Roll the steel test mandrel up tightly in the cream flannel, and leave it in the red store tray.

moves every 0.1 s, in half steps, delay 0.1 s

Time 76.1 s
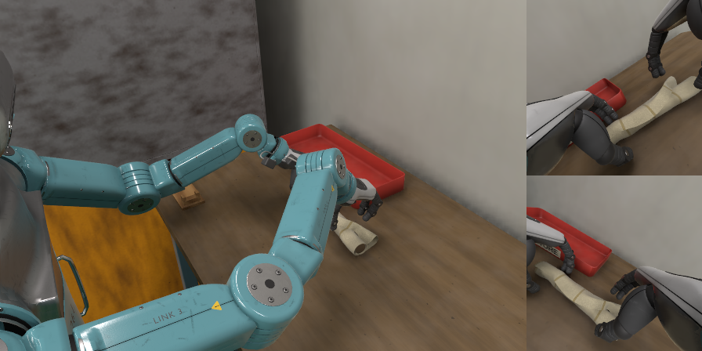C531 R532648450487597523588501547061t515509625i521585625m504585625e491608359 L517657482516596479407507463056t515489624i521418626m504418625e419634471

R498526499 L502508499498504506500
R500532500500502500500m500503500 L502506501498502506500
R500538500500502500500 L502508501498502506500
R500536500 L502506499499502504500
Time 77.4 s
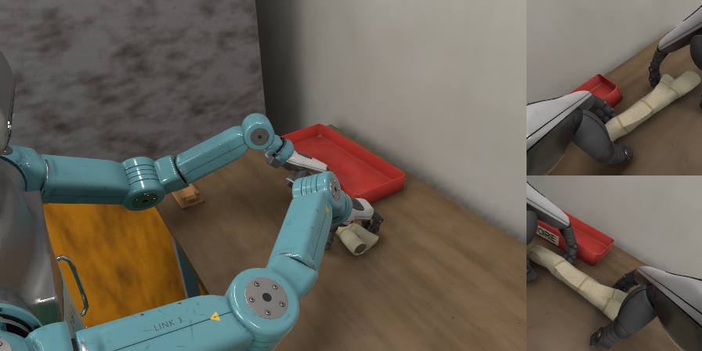C531 R532659450489597524590499544080t515499625i521593626m504596625e490614359 L518659481509597477406501466051t515486625i521420626m504420625e422631470

Rt500503500i500496500m500495500 L499508498t500496500i500505500m500505500
Rt500503500i500496500m500495500 Lt500496500i500506500m500505500
Rt500503500i500496500m500495500 Lt500496500i500506500m500505501
Rt500503500i500495500m500495500 Lt500495499i500506499m500505500
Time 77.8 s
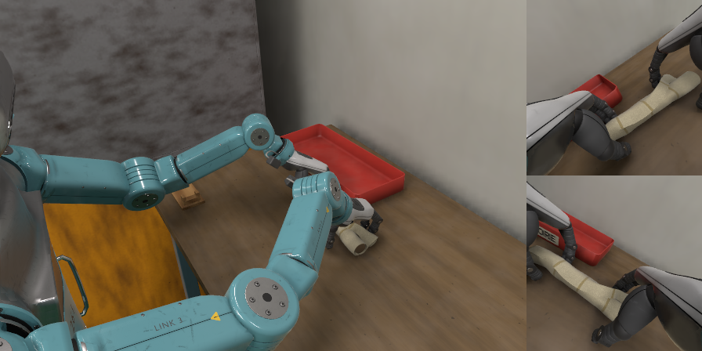C531 R532659450489597524590499544072t515503625i521589625m504592625e490614359 L518659481509597477406501466041t515481625i521426626m504424625e422631470

Rt500503500i500495500m500495500 Lt500495500i500507500m500505500
Rt500503500i500495500m500495500 Lt500496500m500505500
Rt500503500i500495500m500495500 Lt500496500i500505500m500505500
Rt500503500i500495500m500495500 Lt500495500i500507500m500505500
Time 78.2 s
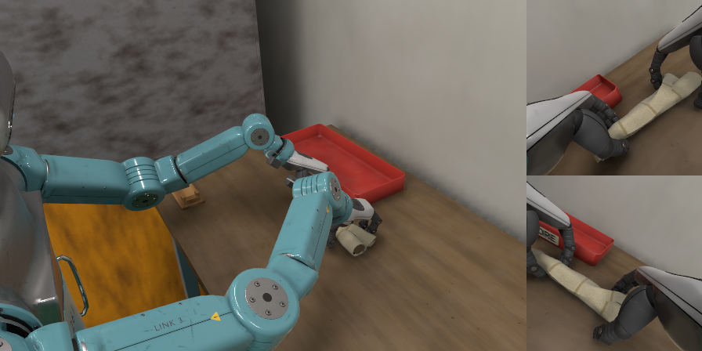C531 R532659450489597524590499544064t515506625i521582625m505587625e490614359 L518659481509597477406501466030t515475625i521433626m504428625e423631470

Rt500503500i500495500m500495501 Li500507500m500505500
Rt500504500i500495500 Lt500494499i500508499m500505500
Ri500495500m499495500 Lt500496499i500503498m500505500
Rt500504500i500495500m499495500 Lt500498499m500505500
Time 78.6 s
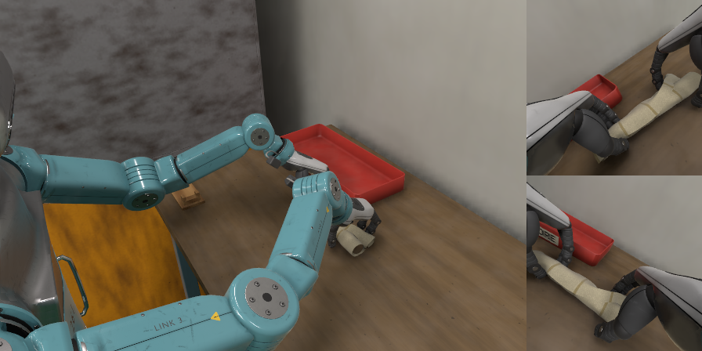C531 R532659450489597524590499544055t515510625i521576626m505584626e490614359 L518659481509597477406501466026t515474625i521434627m504434625e423631470

Rt500504500i500495500m500495500 Li500503499m500504500
Rt500504500i500495500m500495500 Li500502500m500504501
Rt500504500i500494500m500495500 Lt500498500i500501500m500504501
Rt500505500i500494500m500495500 Lm500505500
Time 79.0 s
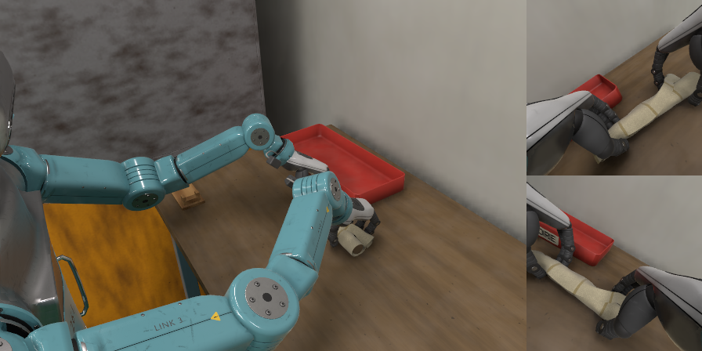C531 R532659450489597524590499544045t515515625i521570626m504579625e490614359 L518659481509597477406501466025t515475625i521434626m505437625e423631470

Rt500505500i500494500m500495500 Lm500506500
Rt500505500i500494500m500495500 Lm500506499
Rt500505500i500493500m500495500 Lm500506500
Rt500505499i500493499m500495500 Lm500506499
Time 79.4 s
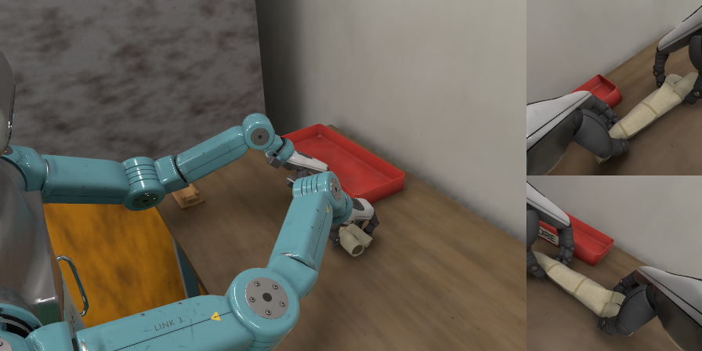C531 R532659450489597524590499544034t515520625i521564626m504574625e490614359 L518659481509597477406501466023t515476625i521434626m505442626e423631470

Rt500506500i500492499m500495500 Lm500505500
Ri500496499m500495500 Lm500506500
Rt500501500m500495500
Rm500495500 Lm500506499
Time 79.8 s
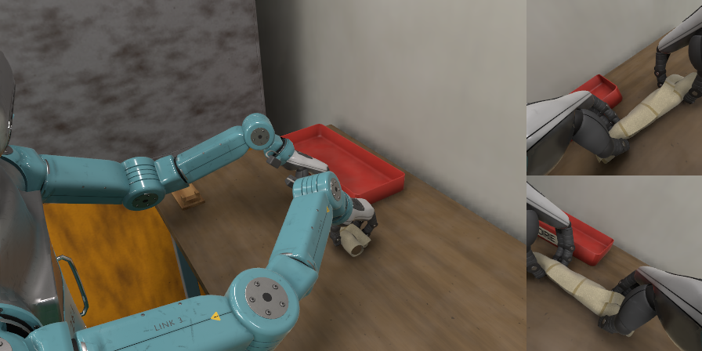C531 R532659450489597524590499543029t515522625i522562627m505568625e490614359 L518659481509597477406501466020t515476625i521434626m504447626e423631470

Rm500495500 Lm500506499
Rm500496500 Lt500491498i500505499m500502499
Rm500496500 Lt501479494i499512496m500504497
Rm500496500 Lt502470490i499519494m500507496
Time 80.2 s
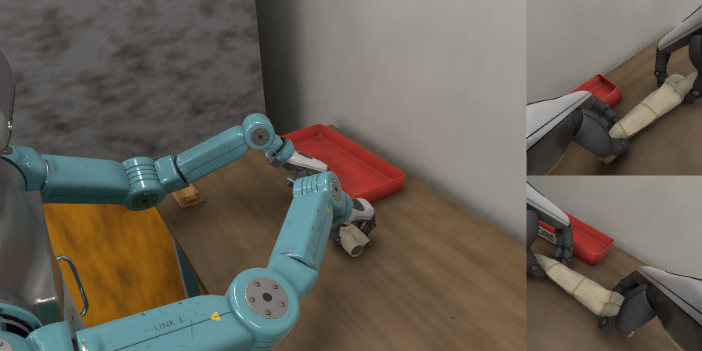C531 R532659450489597524590499543027t515521625i522562626m505563625e490614359 L518659481509597477406500466017t515475625i521434626m504450625e423631470

Rm499496500 Lt503469489i499521493m500509496
Rm499496500
Rm500495500 Lt503471489
Rm500495500 Lt503470489i499523492
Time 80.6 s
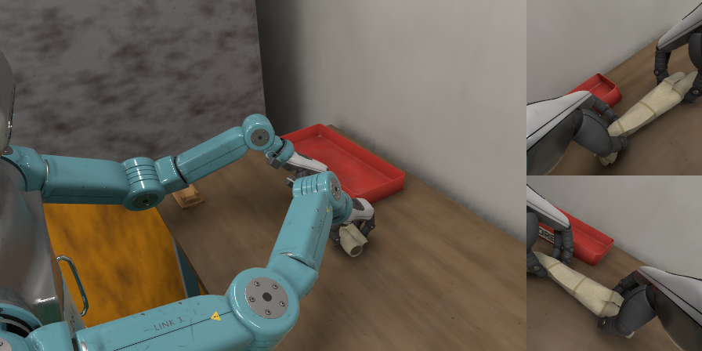C531 R532659450489597524590499544026t515520625i522561626m504560625e490614359 L518660481509597476406500466012t515471624i521433626m503455623e422631470

Rm500495500 Li499524492m502505497
Rm500494499 Lm502506497
Rm500494499 Lt503470488
Rm500496499
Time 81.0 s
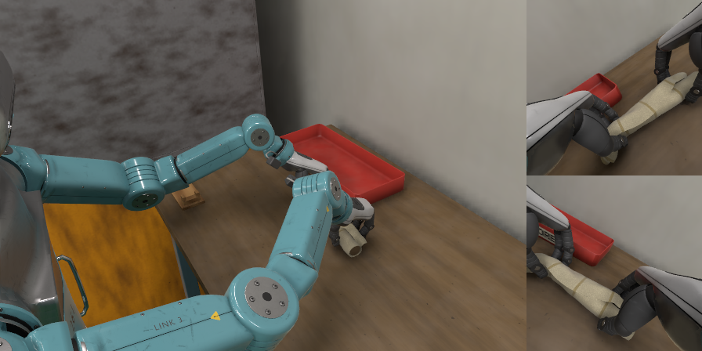C531 R532659450489597524590499544026t515518625i522560626m504558626e490614359 L518660481509597476406500466011t516470624i523433626m505455623e422631470

Rt501517497i499492497m501495498
Rt502528493i499485494m501492496
Rt503536489i499480492m501489495
Li497525491
hold
Rt502535489m500488495
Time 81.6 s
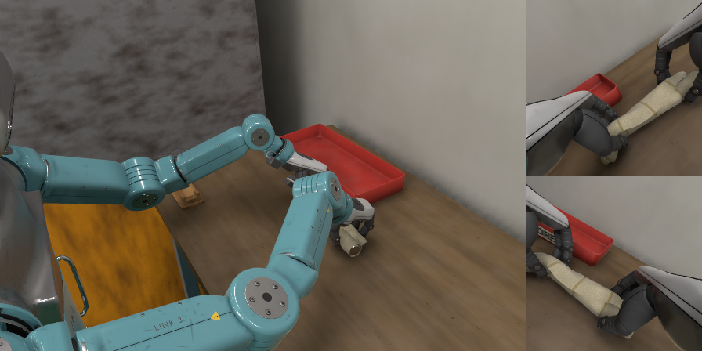C531 R532659450489597524590499543023t516520625i524559626m505557626e490614359 L518660481509597476406500466011t516470624i523433626m505455623e422631470

Rt502536489i495479492
Ri495479491m500487494
Rt502537488i495478491
Rt502538488m501487495
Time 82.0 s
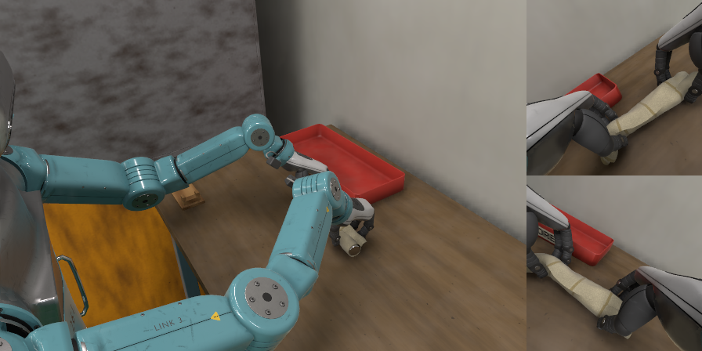C531 R532659450489597524590499543023t516519625i526558626m504556625e490614359 L518660481509597476406500466011t516470624i521433626m505455623e422631470

Ri490480492
Rt502541487i489482492
Rt502541487i493480491m500488495
Ri498478490
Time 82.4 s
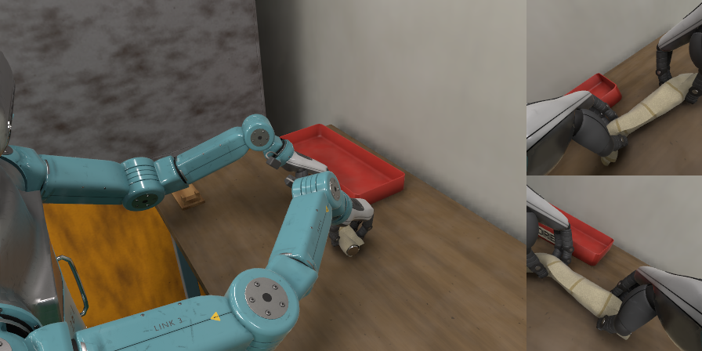C531 R531659450489597524590499543022t516519625i522557626m505555626e490614359 L518660481509597476406500466010t516470624i521434626m505455623e422631470

hold
hold
hold
R492498498 L495496496
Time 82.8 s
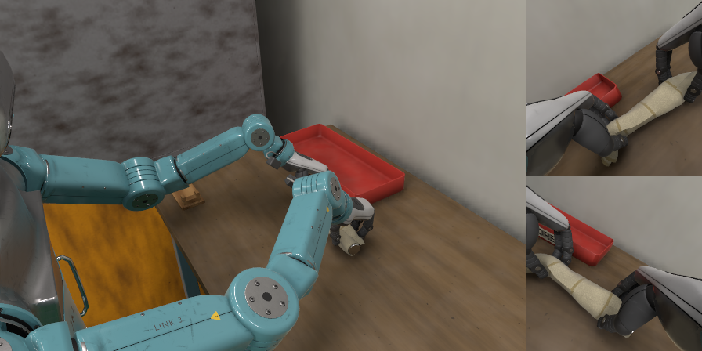C531 R532659450489597524590499543021t516520625i521557626m503555626e490614359 L518660481509597476406500466010t516470624i521434626m505456623e422631470

R485492493 L486492492
R473492486499498502500 L474490484500498500500
R465492479502494501500e520508462 L461490476
R458494475502494501500 L452494471500496500500
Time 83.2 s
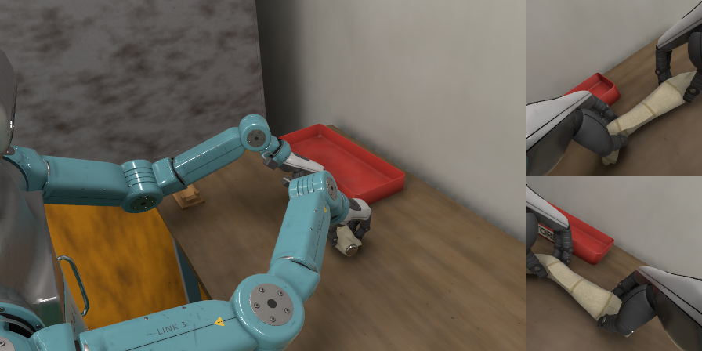C531 R529659448489597523590500544021t516521625i521558626m503555627e491615356 L515659479508597476406500465010t516470624i521434626m505456623e420633471

R456496474500494500500 L449496470500496500500
R452496473499494502500 L447496469498496499500m500505497
R452496473499494502500i498476490 L445496469498496499500
R454500473499494502500 L449498470499496502500
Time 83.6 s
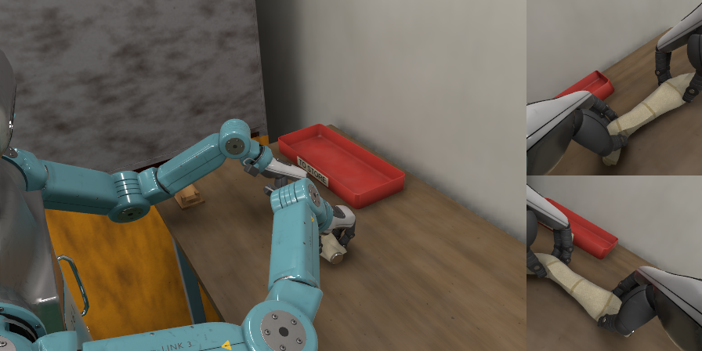C531 R520658442488597523588499547020t516521625i521558626m503555627e494618347 L505658473510597477408500462010t516470624i521434626m506456623e411641471

R459500475500494500500t503538488m502486493 L455502470499496502500
R468502480 L466508475
R477504487 L474510482
R485504493t503539487m499485492 L486508492
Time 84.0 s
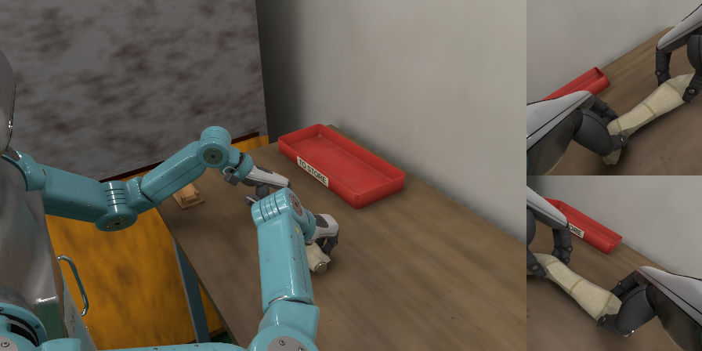C531 R512659437488597523587499550021t516521625i523558627m506556627e495621341 L495659467510597477409500459010t517470624i522434626m507456623e403646471

R492504498499498502500
Rt503539487 L501502498500500500500
Rm501486493
hold
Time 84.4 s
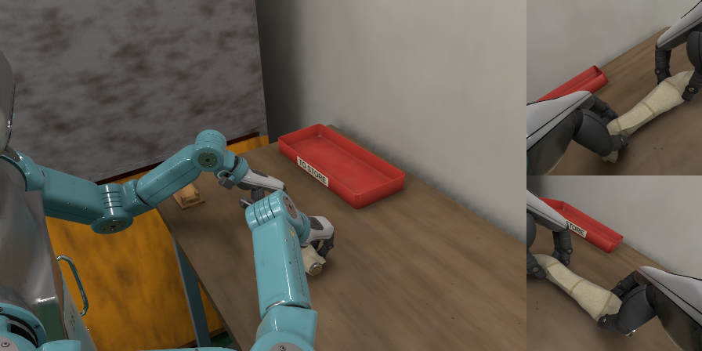C531 R510659436487597523587499550020t515521626i523557627m503554627e495622340 L493660466510597477409500459010t516470624i522434626m507456623e401647471

Rt503538488 Lt502471489
Rt502529492i497485494m501494496 Lt501479493i499517494m498499500
Rt500507498i499507499m500516501 Lt499499499i499500498m498482503
Rt500487499i499525500m499529501 Lt499517500i499486499m498465503
Rt500482499i499525499m500532500 L502500501t499522500i500483499m499464503
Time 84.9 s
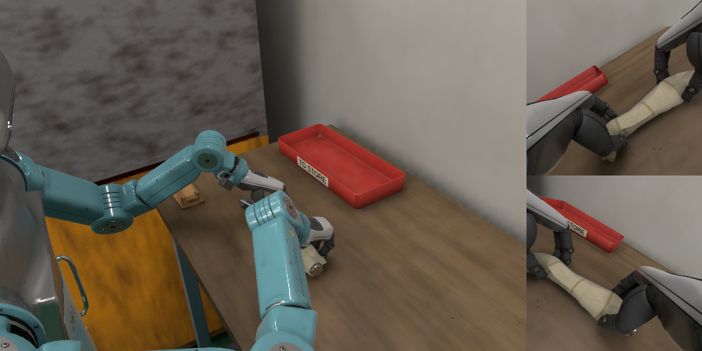C531 R510659436487597523586500550024t515523625i522563627m504561626e495622340 L493660466510597477409500459015t516470624i521432626m505448623e401647471

Rt500480499i498525498m501526498 Lt499519500i500485500m499472501
Rt500491500i499512499m502519497 Lt500508500i500494500m499480499
Rt500498500m501512498 Li500499500m499485499
Ri501500500m500502500 Li500501500m499489500
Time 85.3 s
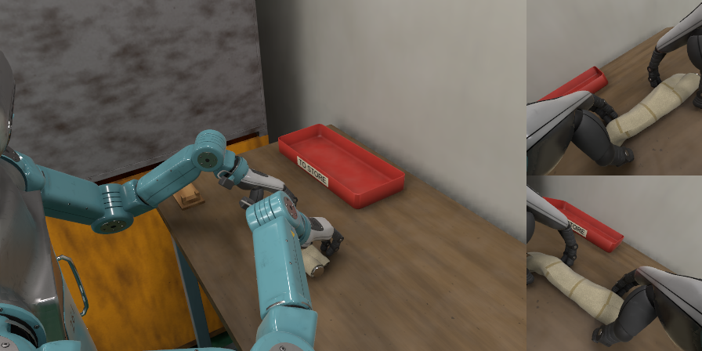C531 R510659436487597523586500550074t515503624i521590625m505594624e495622340 L493659466511597477409500459060t515491624i521416625m504415624e402647471

Ri500499500m500495501 Lt500499500m500495501
Rm500494501 Lm500498501
Rm500496501 Lm500500502
Lm500502502
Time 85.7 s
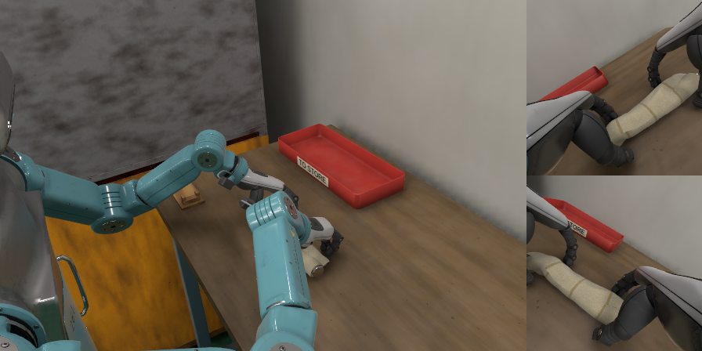C531 R510659436487597523586500550071t515504625i521589626m505591625e495622340 L493659466511597477409500459062t515490624i521417625m504409624e401647471

Rm499498501 Lm500503502
Rm499498500 Lm500504501
Lm500505501
Lm500506500
R502488501 L499490502m500506500
R502470501e508480500 L501470502m500507500
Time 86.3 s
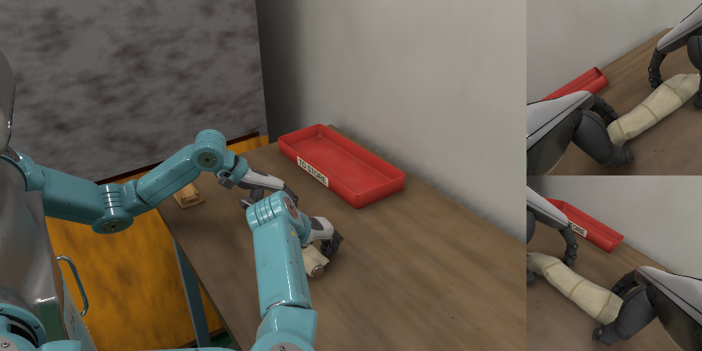C531 R510659436487597523586500550070t515504625i521589626m504589625e495622340 L494659466511597477409501459060t515490624i521417625m504413626e402647471

R502458501 L503454503m500503500
R501458496m500501500 L500454500m500500499
R505462483505500504500 L500462500m500499500
R517468465511500505500 L500472500
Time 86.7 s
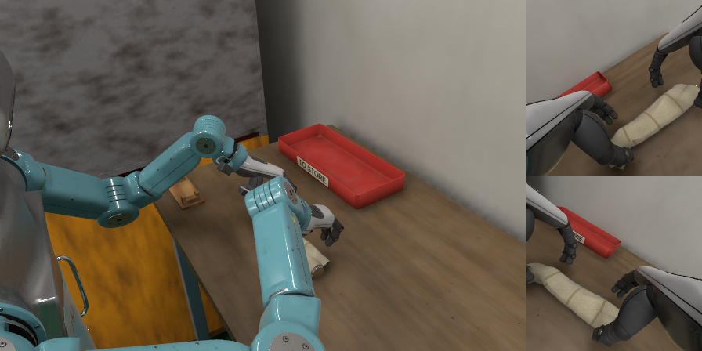C531 R510651436487596523586500550070t515504625i521589626m504589625e497618340 L494650466510597477409500459058t515490624i521417625m504418625e405643472

R526478443518500510500 L501484498
R532484428521502513500 L500490500
R535490421523502515500 L501494502
R532490422523502515500e498508397 L501494502
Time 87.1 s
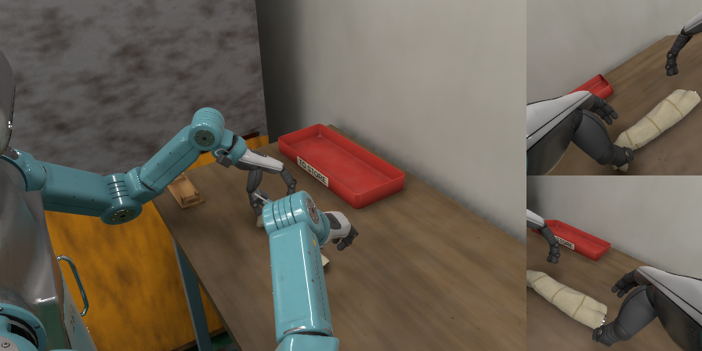C531 R516646424480591536587500549070t515504625i521589626m504589625e499620326 L494647466510597477409500459058t515490624i521417625m504417626e407642473

R523494446516500509500
R511498476507500504500
hold
hold
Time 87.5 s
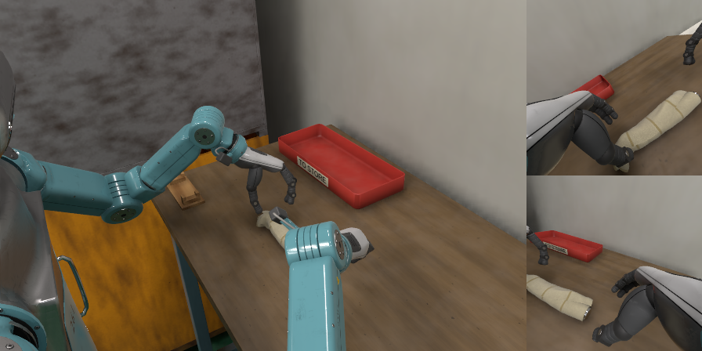C531 R520645415475586544587500549070t515504625i521589626m504589625e499621311 L494647467510597477409500459058t515490624i521417625m504417626e407641473

R500500500
Rt511493501i500501501m500513500
Rt511486499i501515497m501515499
Rt510480496i502515497m501515499
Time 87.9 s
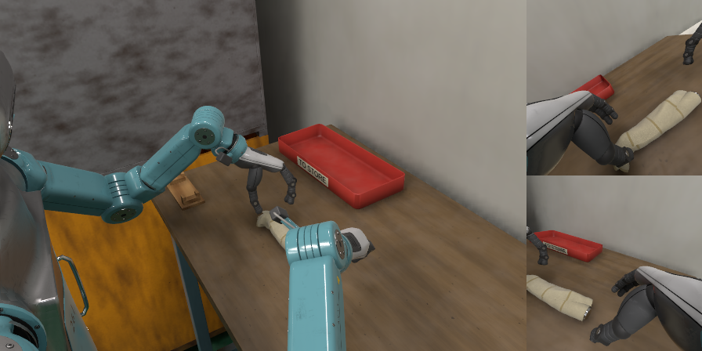C531 R520645415475586544587500549079t521500625i521591626m504597626e499621311 L494647467510597477409500459058t515490624i521417625m504417626e407641473

Rt510478492i502515496m500510499
Rt510482492i502514495m500507500
Rt511485491i502514494m500504500
Rt510490492i502514493
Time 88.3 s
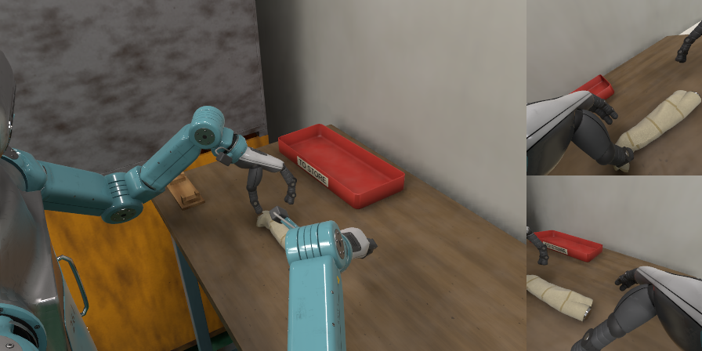C531 R520645415475586544587500549096t534476618i523612620m504610625e499621311 L494647467510597477409500459058t515490624i521417625m504417626e407641473

Rt512493493i501513493
Rt510496495i501513492
Rt509499496i501512491
Rt512499494i501509492
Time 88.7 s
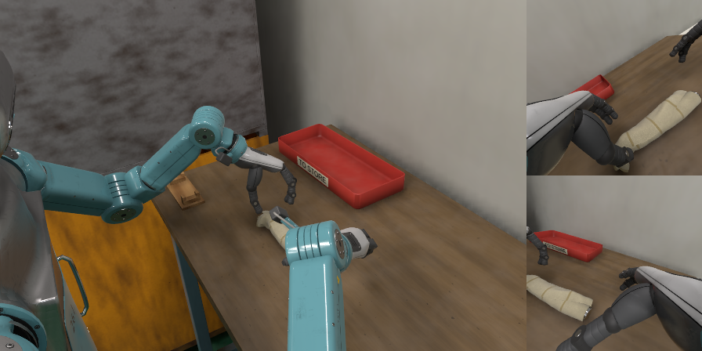C531 R520645415475586544587500549096t548470611i525629611m504611625e499621311 L494647467510597477409500459058t515490624i521417625m504417626e407641473

Rt511499494i501508492
Rt505499498i501509491
Rt503500499i501507493 L501500498
R492502498508504509500t505499497 L509502478498500501500
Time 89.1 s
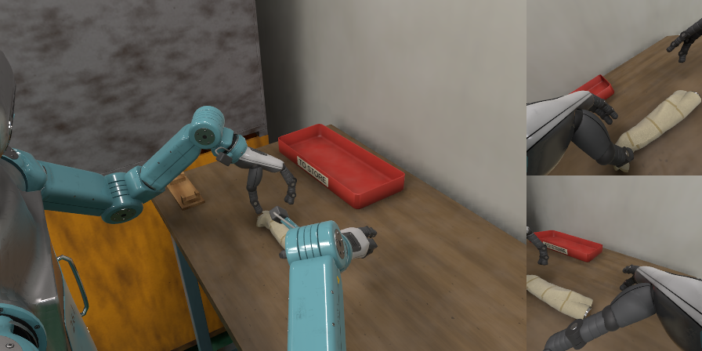C531 R520645415475586544587500549096t560471607i526641600m504611625e499621311 L494647467510597477409500459058t515490624i521417625m504417626e407641473

R483504493519510518500t509498494 L521502452496502501500
R478506489527514523500t509500494 L528502435496502501500
R476506491528514523500t511500493 L527502431493500502500
R475506492526514525500t510500493 L525502430493500502500
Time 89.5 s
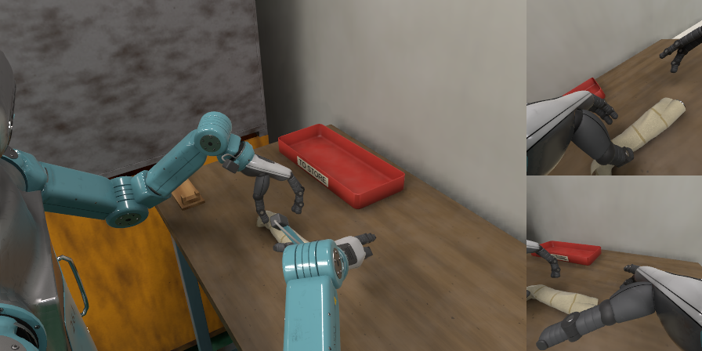C531 R516645414469576557590505543096t570470601i527643597m504611625e496625307 L498647456509596474409498460058t515490624i521417625m504417626e411642470

R475506494526514525500t508501495 L525504430494502500500
R477506493526514525500t510501492 L528502429494502500500e530496471
R477508493528514525500t510501491 L528500429494500500500e530486484
R476506495528514523500t510502491 L525502437496500501500e527480494
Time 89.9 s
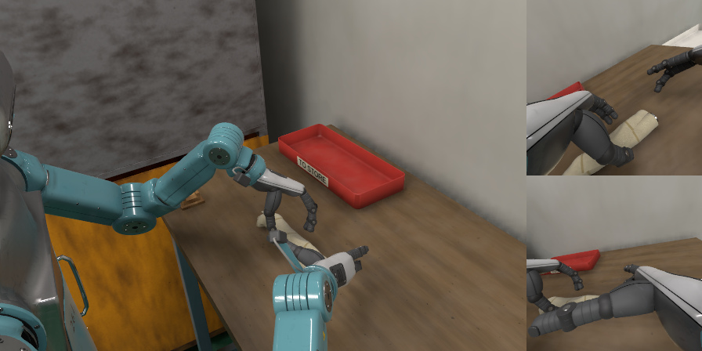C531 R511646413463557574593514535096t583473593i527643597m504611625e491632300 L504647441508595469408495460058t515490624i521417625m504417626e418642463

R475506494527514523500t509502492 L523510444496502501500e520482498
R476506497525514522500t507502494 L515522463496502501500e507488504
R480510498523512522500t507502493 L506534479e496502505
R484514504518510516500t508502490 L502540494
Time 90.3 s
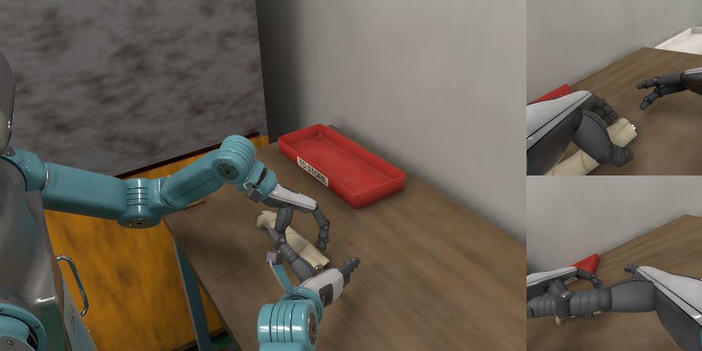C531 R506646413464536586593523529096t594478585i527643597m504611625e483640296 L508651431507594467408493461058t515490624i521417625m504417626e422638462

R489518507513508512500t508502489 L502538501
R493518510512506510500t507503490 L501532502
R495520509510504507500t506503492 L499524502
R495520509508504507500t505503494 L500520500
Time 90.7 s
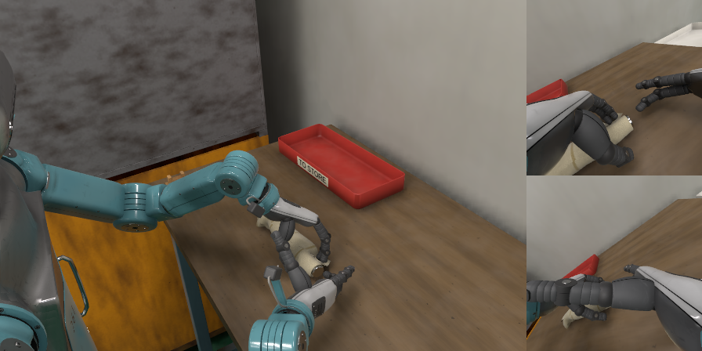C531 R504649414466523591592529527096t604481572i527643597m504611625e477646296 L508658431507594466408493461058t515490624i521417625m504417626e420641462

R495520509506504506500t504503494 L500518500
R498514508505504506500t505504491 L498518499m500499500
Rt505503491 Lm500498501
Rt503502495 L498516499m499497501
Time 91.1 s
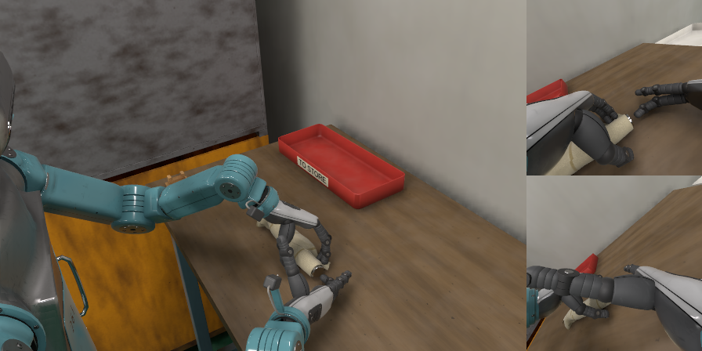C531 R503652416467518593591531526096t610486563i527643597m504611625e473650297 L509659431509594467408495461057t515490624i521417625m505418624e419642462

Rt503502494 Lm499497502
R499500502t504504491 Lm499496502
Rt505509494 Lm499496503
Rt505519499 Lm499495503
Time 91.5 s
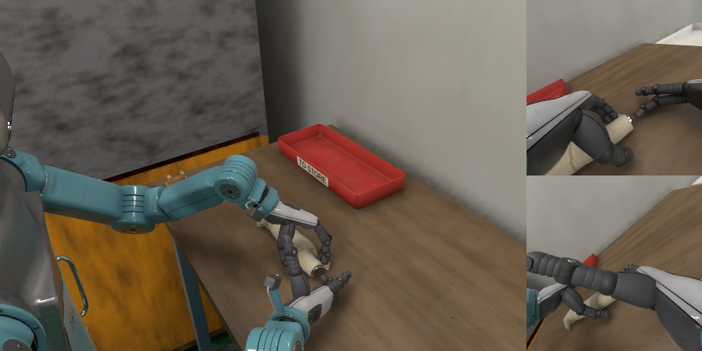C531 R503652416467518593591531526096t615490553i527643597m504611625e473650297 L509659431509594467408495461057t515490624i521417625m505419624e419642462

Rt504520500 Lm498495503
Rt502522500 Lm498494503
R502502501t497531505
Rt496529505 Lm499493503
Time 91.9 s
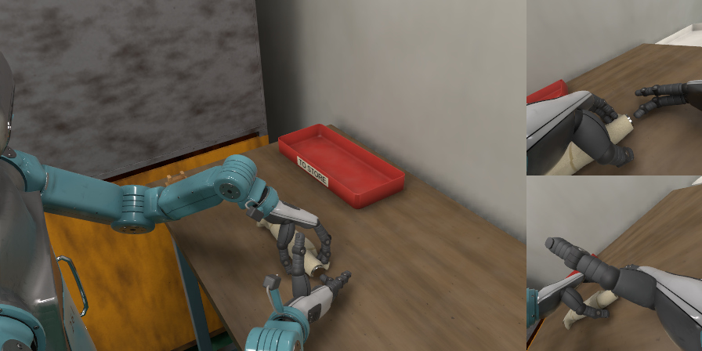C531 R503652416467518593591531526096t620515553i527643597m504611625e473650298 L509659431510594467408496461057t515490624i521417625m504419625e419642462

Rt494524504
Rt495515501
Rt497509500 Lm499492502
Rt497506500
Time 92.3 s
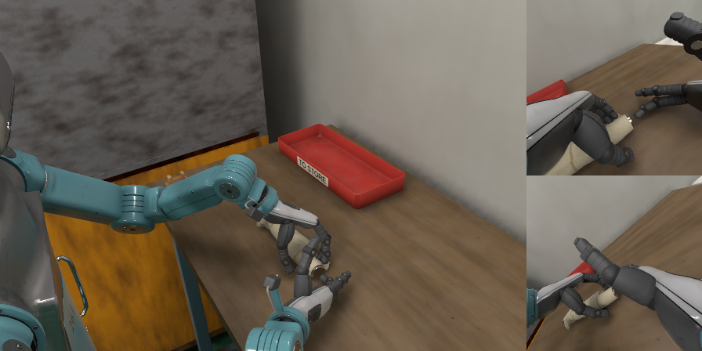C531 R502652416467518593591531526068t614544558i527643597m504611625e473650298 L508659431510594467408496461057t515490624i521417625m504419625e419642462

Lm498491502
Rt500502499
Rt500501499 Lm498491502
Lm499490502
Rt501499498
Rt501500499
R505502504t500500499 Lm499490502
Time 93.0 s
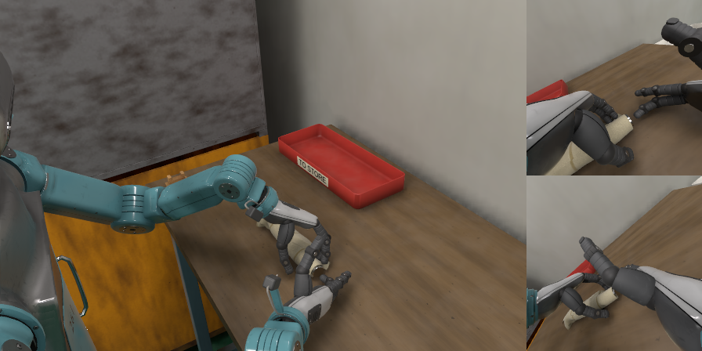C531 R502652416467518593591531526064t613549556i527643597m504611625e473650297 L508658431510594467408496461057t515490624i521417625m504418625e419642462

Rt501500498 Lm499489502
Rt501499498
R502500501
Rt501499498
Lm499489502
R499502504
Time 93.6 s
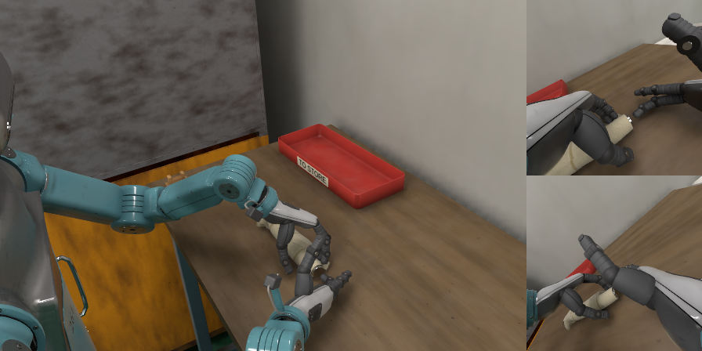C531 R503652416467518593591531526064t615548553i527643597m504611625e473650298 L508658431510594467408496461058t515490624i521417625m504418625e419642462

R495504509t501499498 Lm499488502
R494504513
R496504513t501499498
R496502513t501499498
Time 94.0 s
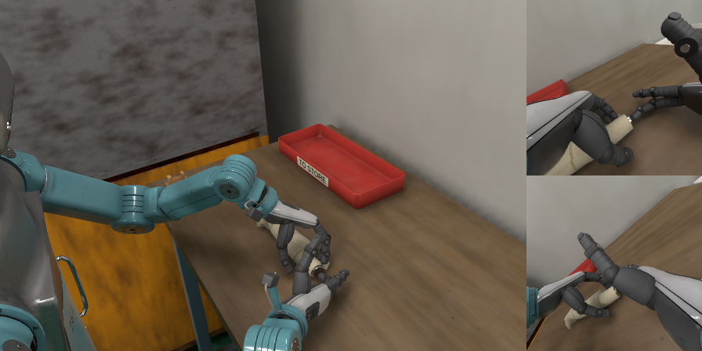C531 R502653418467518593591531526066t616546551i527643597m504611625e472651299 L508658431509594467408496461058t515490624i521417625m504417625e419642462

R496502513
R494500513t501500498 Lm498488502
R494500513e502500509 Lm498487502
R493500515m500498501
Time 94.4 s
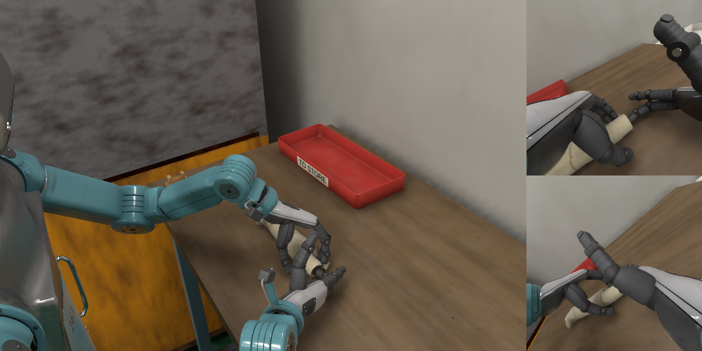C531 R500653420468518593591531526067t617546549i527643597m504612624e472653302 L508658431509594467408496461058t515490624i521417625m504417625e419642462

R495500515t500500498 Lm499487502
R495502515m500496502
R495502515t500501499m500496502
R493504515t500501499m500496501
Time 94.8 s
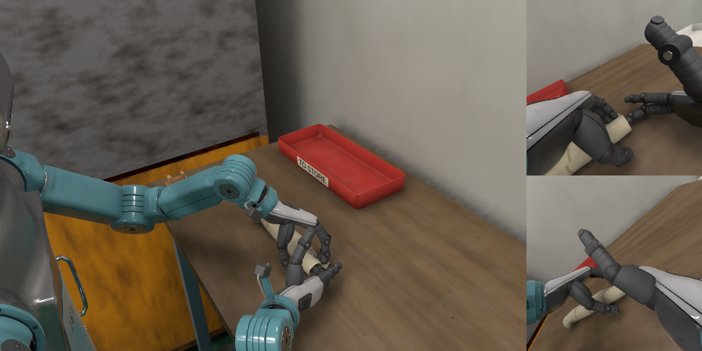C531 R499652423468518593591531526066t617546547i527643597m504612625e471653304 L508658431509594467408496461058t515490624i521417625m504417625e419642462

R493504515t500501499
Rm500498499
Rm500500498
Rt500501499m500502498
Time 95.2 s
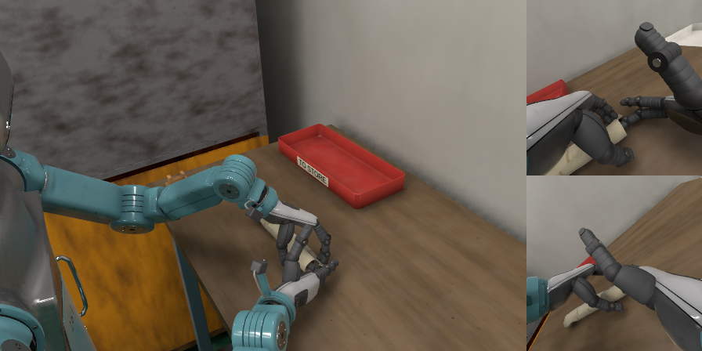C531 R498653425468518593592531525064t617547546i527643597m504610625e470654306 L508658431509594467408496461058t515490624i521417625m504417625e419642462

R501502502m500503498
Rm500504500
Rm500501501
R501502504
R497500511500504500500m500498501
